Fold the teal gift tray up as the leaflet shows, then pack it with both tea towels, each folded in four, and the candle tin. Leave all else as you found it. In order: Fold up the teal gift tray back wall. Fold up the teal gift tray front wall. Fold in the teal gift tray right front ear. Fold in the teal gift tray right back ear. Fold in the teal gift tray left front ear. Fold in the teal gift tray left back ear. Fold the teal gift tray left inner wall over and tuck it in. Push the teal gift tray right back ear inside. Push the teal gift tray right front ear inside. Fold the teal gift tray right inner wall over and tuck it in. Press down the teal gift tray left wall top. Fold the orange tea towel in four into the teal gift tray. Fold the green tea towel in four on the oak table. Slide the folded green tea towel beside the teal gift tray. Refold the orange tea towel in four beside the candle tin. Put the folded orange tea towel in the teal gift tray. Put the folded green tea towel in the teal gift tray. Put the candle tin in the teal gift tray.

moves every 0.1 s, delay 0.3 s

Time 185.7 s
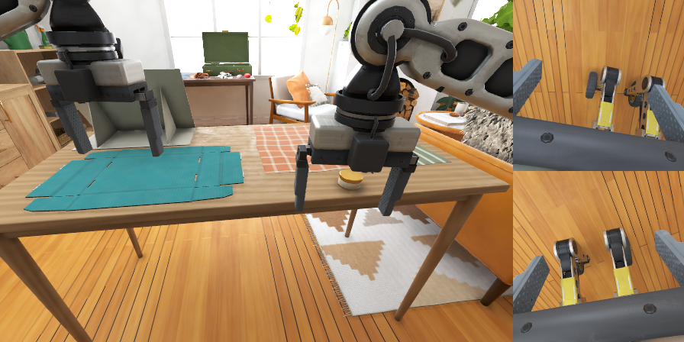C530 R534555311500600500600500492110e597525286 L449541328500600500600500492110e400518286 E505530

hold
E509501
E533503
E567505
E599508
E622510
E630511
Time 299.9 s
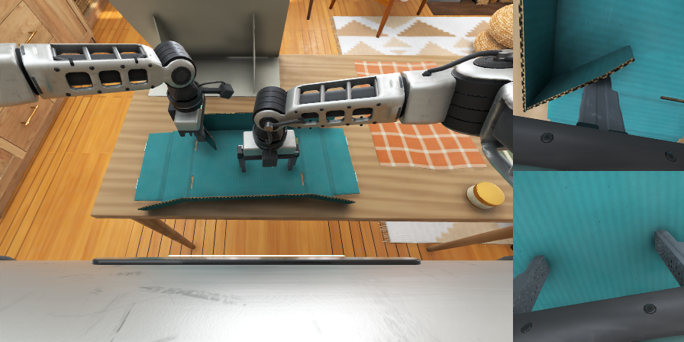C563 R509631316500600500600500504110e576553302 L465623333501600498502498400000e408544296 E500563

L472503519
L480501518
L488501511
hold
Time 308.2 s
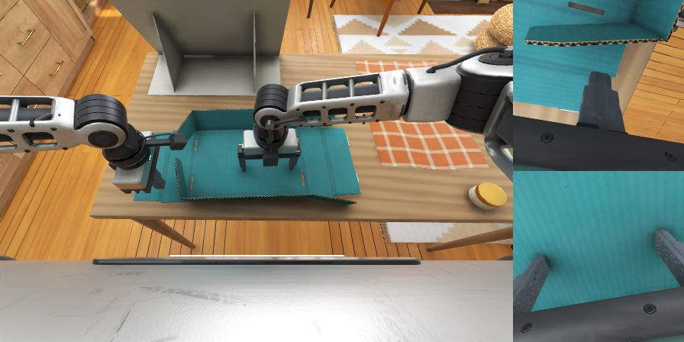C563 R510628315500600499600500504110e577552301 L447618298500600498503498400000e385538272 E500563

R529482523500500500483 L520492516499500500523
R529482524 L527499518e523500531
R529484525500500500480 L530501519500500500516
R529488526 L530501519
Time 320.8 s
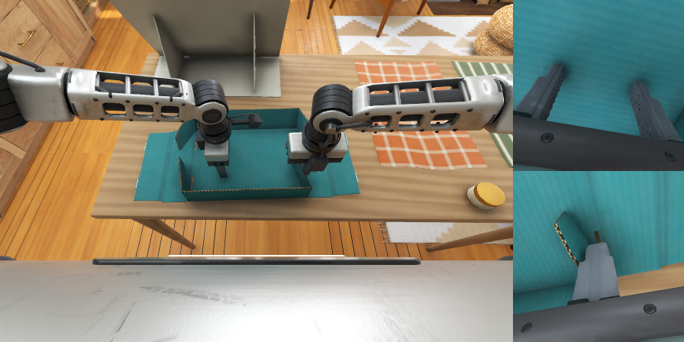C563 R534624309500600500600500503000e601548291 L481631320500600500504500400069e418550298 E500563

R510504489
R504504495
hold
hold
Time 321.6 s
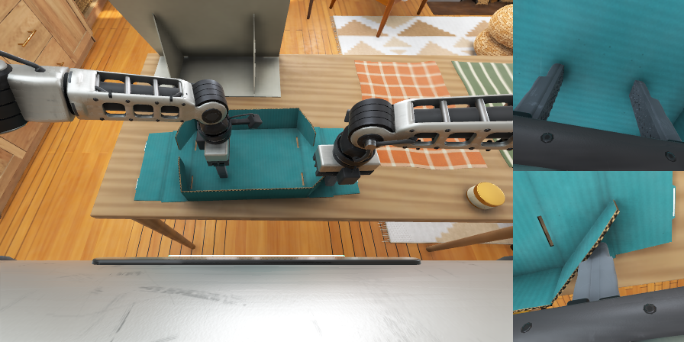C563 R546624302500600501600500503000e612545283 L481631320500600500504500400069e418550298 E500563

R506491504
R508493503
R510497501
R509499501
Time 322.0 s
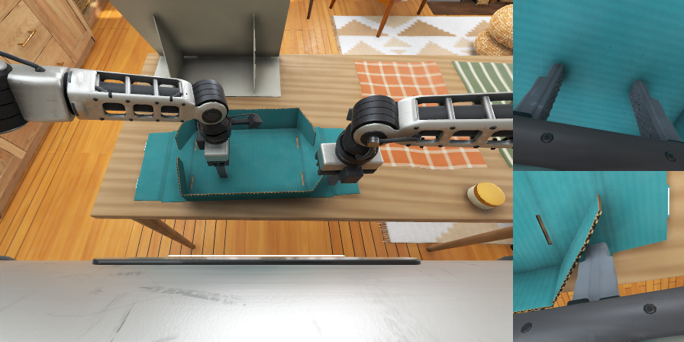C563 R547622302500600500600500503000e612544282 L481631320500600500504500400069e418550298 E500563

R506500501
R504500501
hold
hold
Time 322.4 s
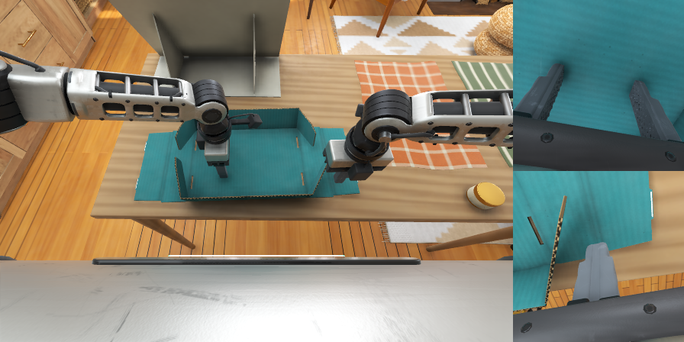C563 R551620303500600500600500503000e615542280 L481631320500600500504500400069e418550298 E500563

hold
R495513503
R491523504
R488520502
R485511502
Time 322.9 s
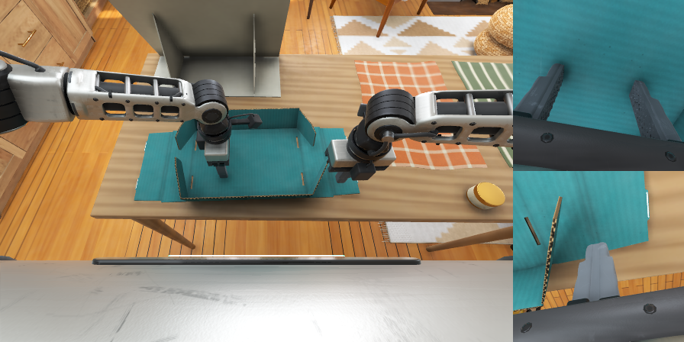C563 R552620303500600500600500503000e616542279 L481631320500600500504500400069e418550298 E500563

R482505508
R479501514
R477500515
R477500512
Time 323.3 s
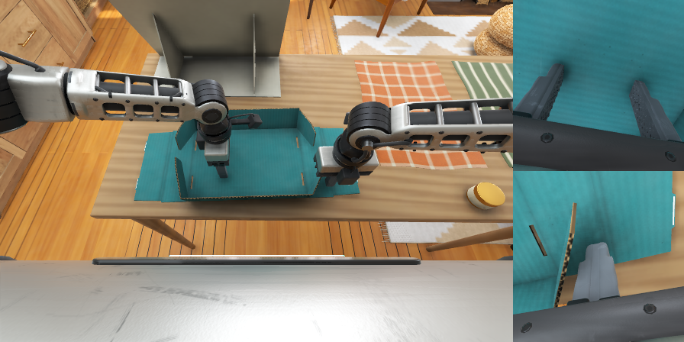C563 R547628304500600500600500503000e611547283 L481631320500600500504500400069e418550298 E500563

R477500508
R478501506
R479501502e481502512
R480501498
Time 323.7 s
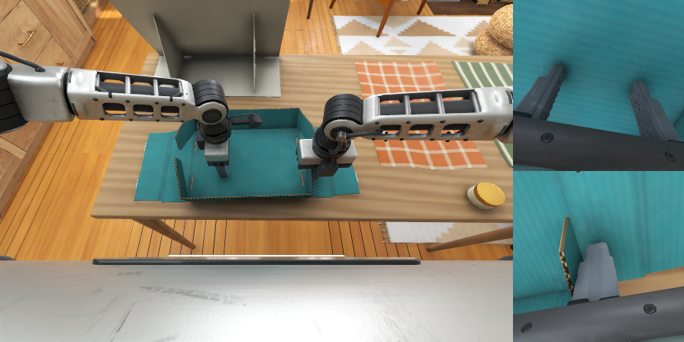C563 R537628309500600500600500503000e602549290 L481631320500600500504500400069e418550298 E500563

R481500494
R483501491
R485501489
R487501489
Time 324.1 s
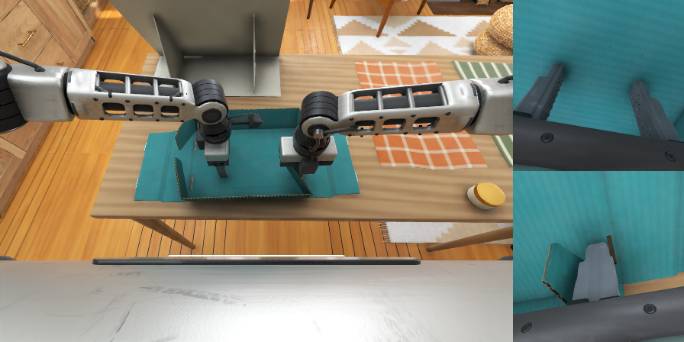C563 R528628310500600500600500503000e595551294 L481631320500600500504500400069e418550298 E500563

R493500493
hold
hold
R500501501
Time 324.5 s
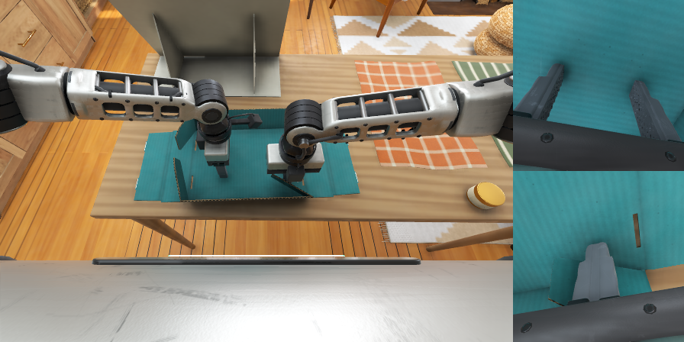C563 R521628305500600500600500503000e590553296 L481631320500600500504500400069e418550298 E500563

hold
hold
R500501500
hold
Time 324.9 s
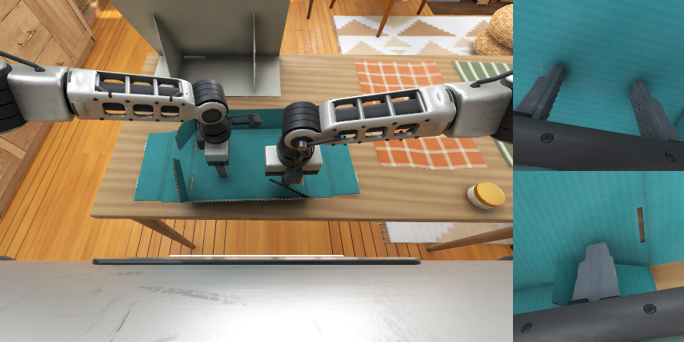C563 R521628304500600500600500503000e589553296 L481631320500600500504500400069e418550298 E500563

hold
hold
R506501507
R513501513
R521500515
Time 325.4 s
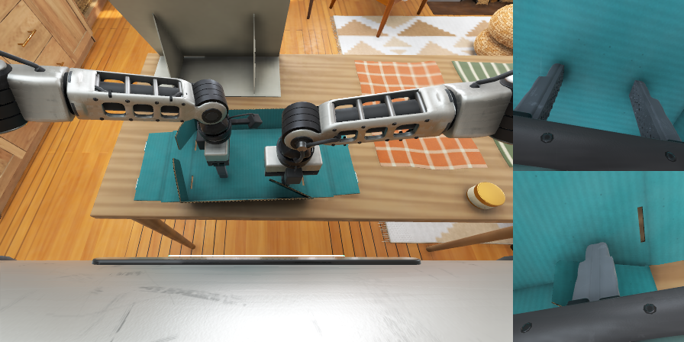C563 R521628304500600500600500503000e589553296 L481631320500600500504500400069e418550298 E500563

R527500513
R530501506
R531501498
R531501491
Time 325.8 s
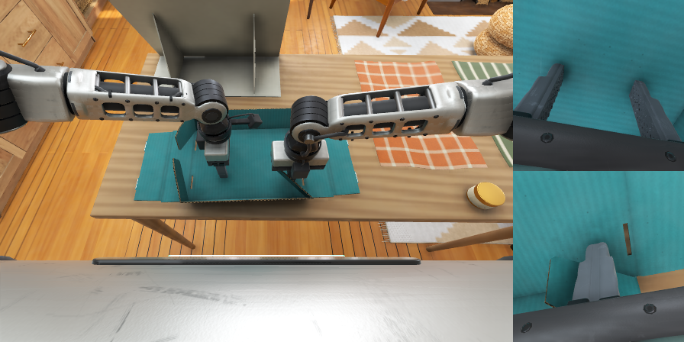C563 R526628308500600500600500503000e593551295 L481631320500600500504500400069e418550298 E500563

R529501487
R524502484
R518501484
R511500490
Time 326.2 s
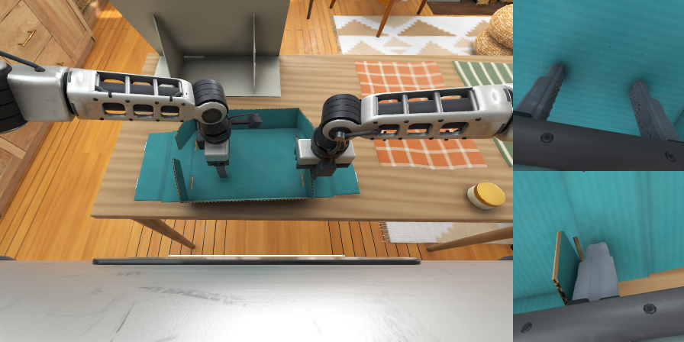C563 R539628308500600500600500503000e604548289 L481631320500600500504500400069e418550298 E500563

hold
R500501501
hold
R500501502500500500514
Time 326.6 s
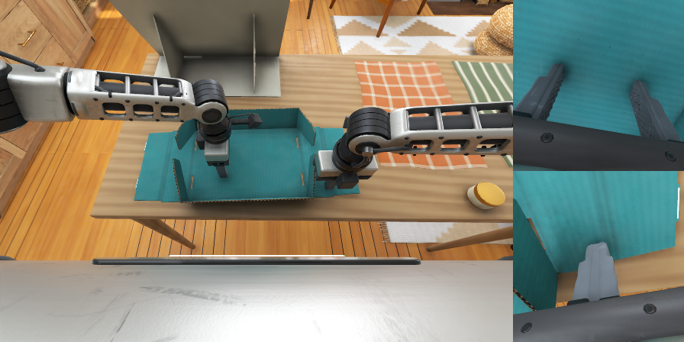C563 R547628301500600500600500503000e611547282 L481631320500600500504500400069e418550298 E500563

R503500505500500500511
R505500510500500501523
R508499516499500502500
R511499519499500502528
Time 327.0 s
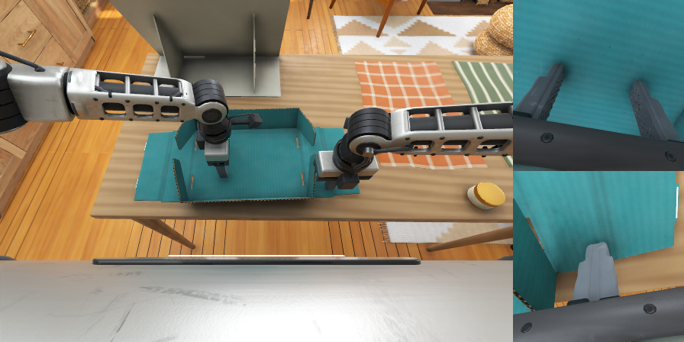C563 R547628301500600500600500503010e611547282 L481631320500600500504500400069e418550298 E500563

R512499521500500502500
R512499521500500502522
R512499521500500502500
R511500521500500502504
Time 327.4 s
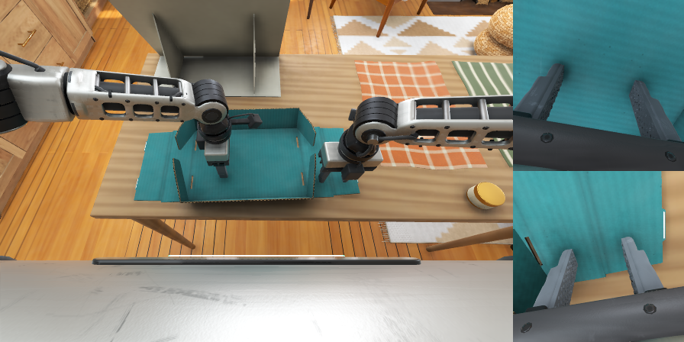C563 R551628307498600500600502503054e613545281 L481631320500600500504500400069e418550298 E500563

R507502522
R503505522500500501500
R500507516
R500508508
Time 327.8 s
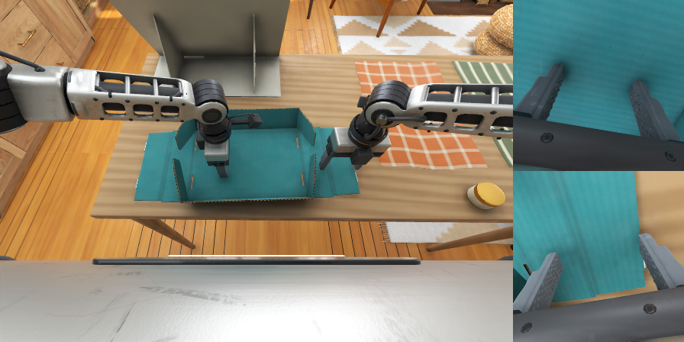C563 R556627316495600500600505503080e614543280 L481631320500600500504500400069e418550298 E500563

R500506503
hold
hold
hold
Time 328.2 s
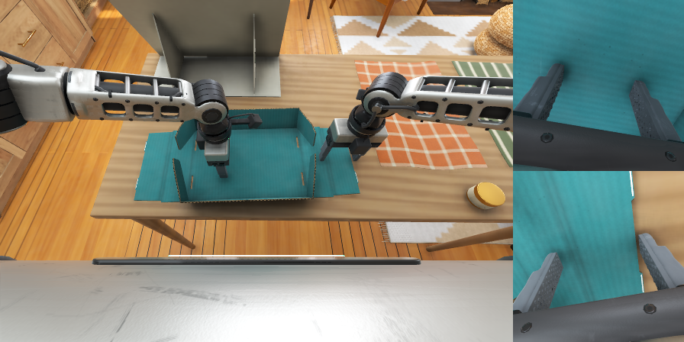C563 R557629323494600500600506504080e612545283 L481631320500600500504500400069e418550298 E500563

L500510499
L500513499
L500514499
L500515498
L500516498
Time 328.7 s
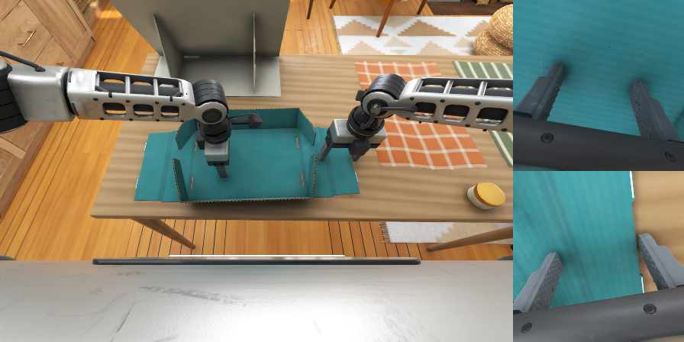C563 R557630323494600500600506504080e612545283 L481631320500600500504500400069e418550298 E500563

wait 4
R500502502
hold
R500503501
R500503501
hold
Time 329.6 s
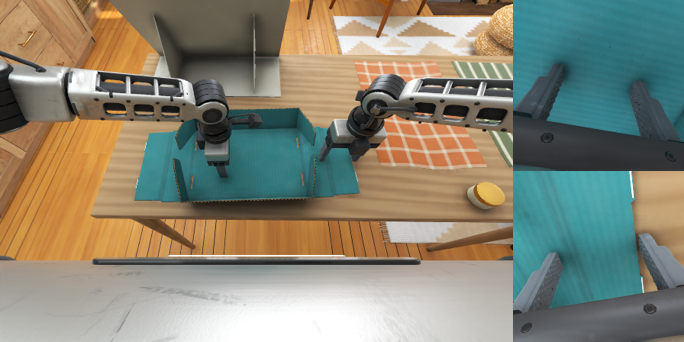C563 R557630323494600500600506503080e611545283 L481631320500600500504500400069e418550299 E500563

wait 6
R500502502500500500497
hold
hold
R499502501499500500497
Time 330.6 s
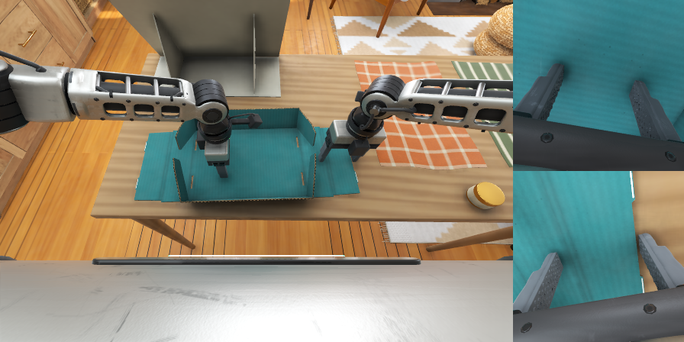C563 R557631323494600500600506503080e611545283 L481631320500600500504500400069e418550299 E500563

hold
R498501501500500501497
R498500501
R497498501499500501497
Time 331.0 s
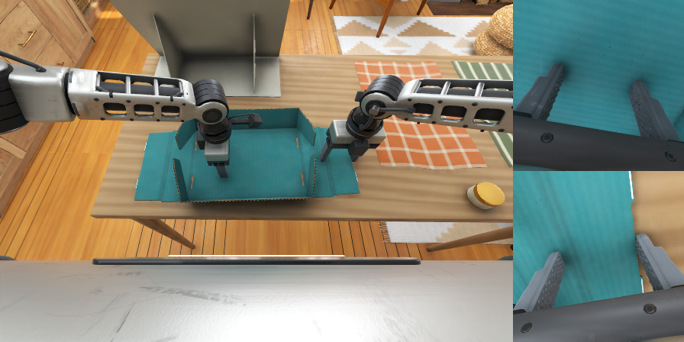C563 R557631323495600500600505503074e611545283 L481631320500600500504500400069e418550299 E500563

R497497501
R496497501500500501497
R496496501
R495496501500499501497
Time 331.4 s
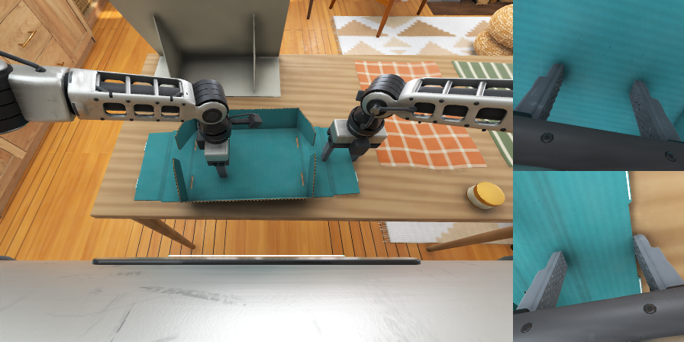C563 R557630323495600500600505503070e611545283 L481631320499600500504500400069e418550299 E500563

R494496501
R493496501499500502497
R493495501
R492495501500500502497
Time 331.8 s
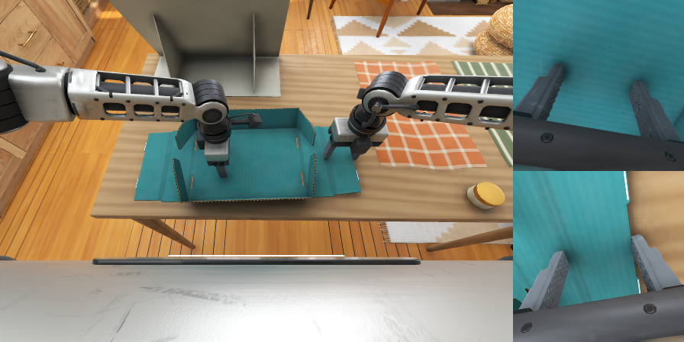C563 R557629323496600500600504504066e612544283 L481631320499600500504500400069e418550299 E500563

R492495501
R491496501
R490495501499499503497
R490495501
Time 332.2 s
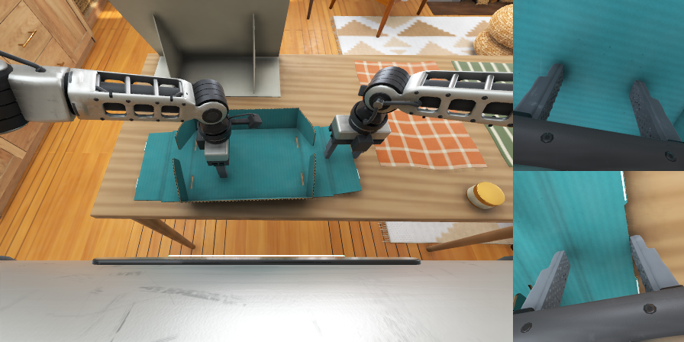C563 R557626323497600500600503503063e612543283 L481631320499600500504500400069e418550299 E500563

R489495501
R489495501
R488495501
R488495501500499503497
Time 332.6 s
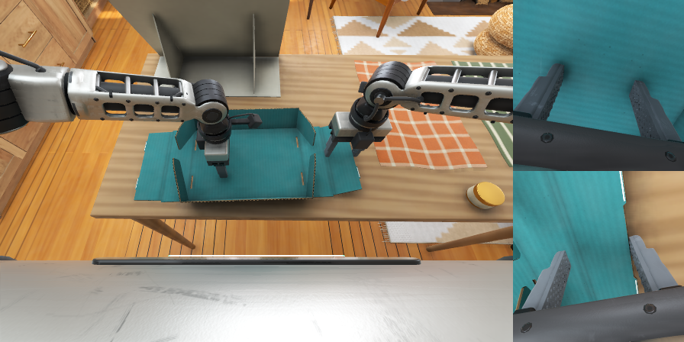C563 R557624323497600500600503503062e612543283 L481631320499600500504500400069e418550299 E500563

R488496501
R488497501500500503497
R488497501
R489498501499499503497
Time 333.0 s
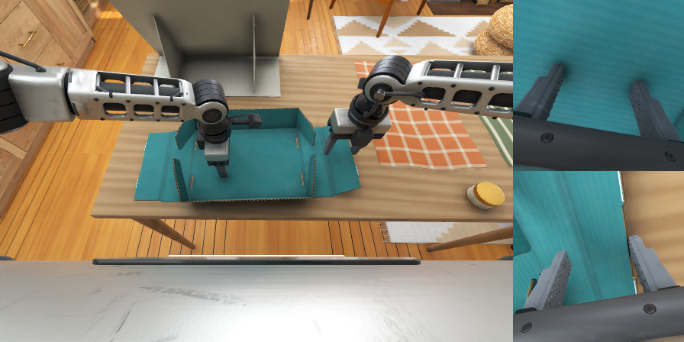C563 R555621323497600500600503503061e612542284 L481631320499600500504500400069e418550299 E500563

R491500501
R494502501500500503497
hold
R496502501500500502497
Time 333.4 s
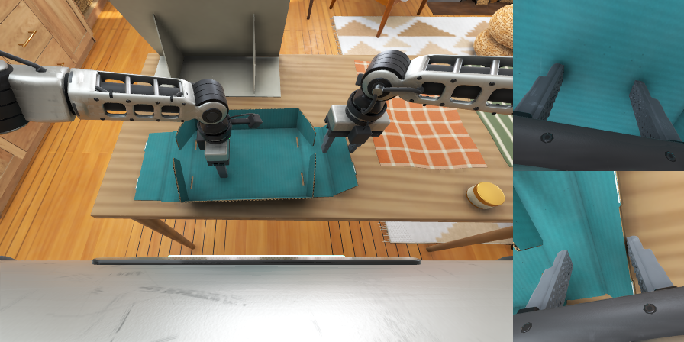C563 R553619323496600499600504503057e611541285 L481631320500600500504500400069e418550299 E500563

hold
R497502501499499501497
hold
R497503501500500501497
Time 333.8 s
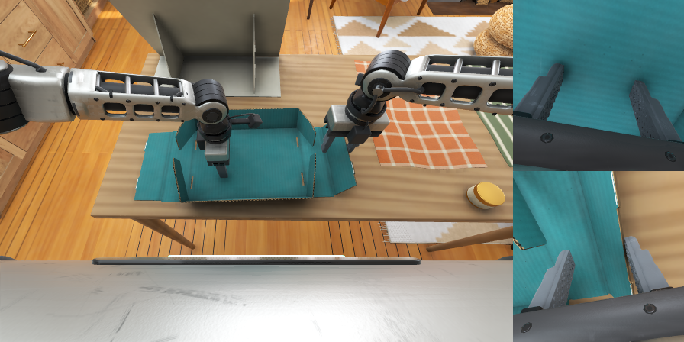C563 R552619323495600500600505503053e611541285 L481631320500600500504500400069e418550299 E500563

hold
R497502500499500501497
hold
R498502501500500501497
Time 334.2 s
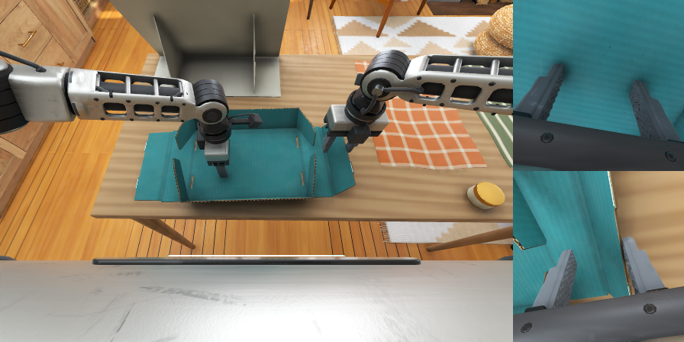C563 R552619323495600500600505503049e611541285 L481631320499600500504500400069e418550299 E500563

hold
R498502501499500501497
hold
R498502501500500501497
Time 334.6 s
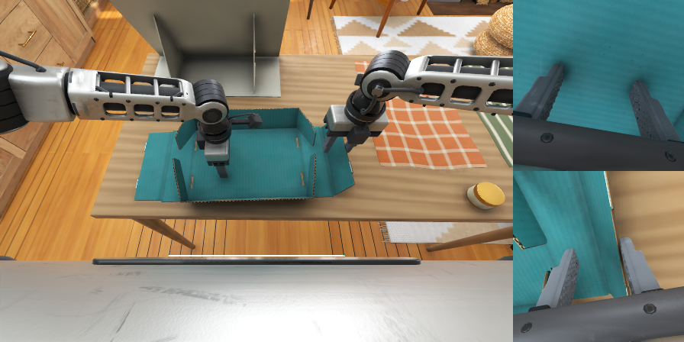C563 R552619323495600500600505503044e611541285 L481631320500600500504500400069e418550299 E500563

hold
R498502501499500501497
hold
R498502501500500501497
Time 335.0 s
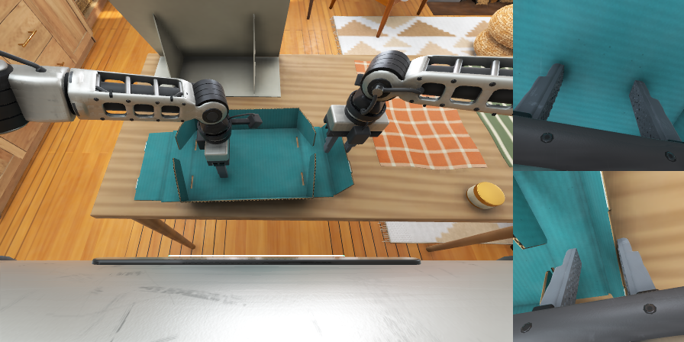C563 R552619323495600500600505503039e611541285 L481631320500600500504500400069e418550299 E500563

hold
R498502501499500500497
hold
R498502502500500501497
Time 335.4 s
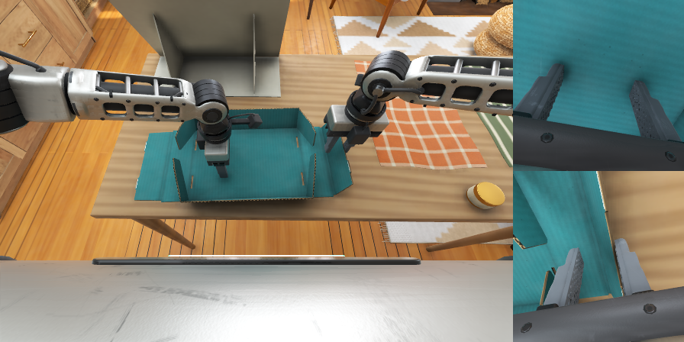C563 R552619323494600500600506503034e611541285 L481631320500600500504500400069e418550299 E500563

hold
R499502501500499500497
hold
R499501501499500501497
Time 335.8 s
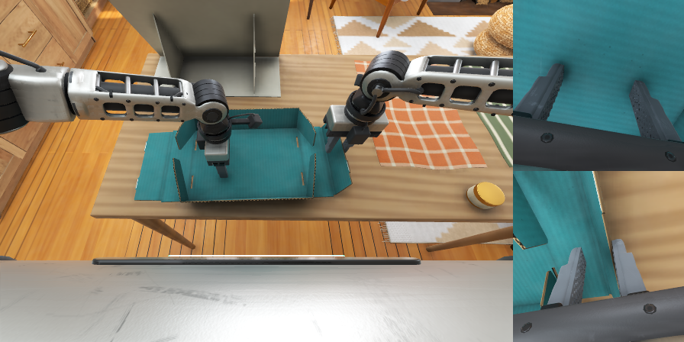C563 R552619323494600500600506503029e611541285 L481631320500600500504500400069e418550299 E500563

hold
R499502502500500500497
hold
R498502501500500500497
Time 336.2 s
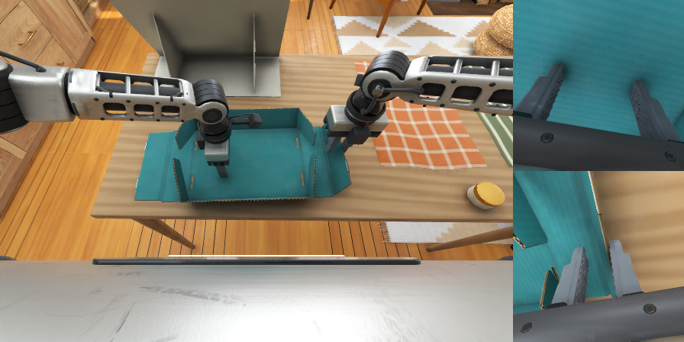C563 R552619323494600500600506503024e611541285 L481631320500600500504500400069e418550299 E500563

hold
R499501501499500501497
hold
R499502502500500500497
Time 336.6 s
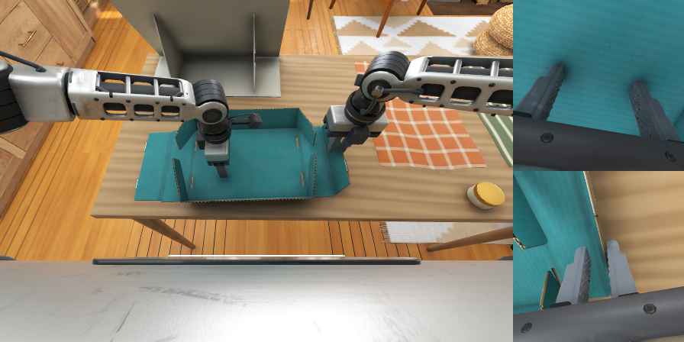C563 R552619323495600500600505503019e611541285 L481631320500600500504500400069e418550299 E500563

hold
R499502501499500500497
R499501501
R499501501500500500497
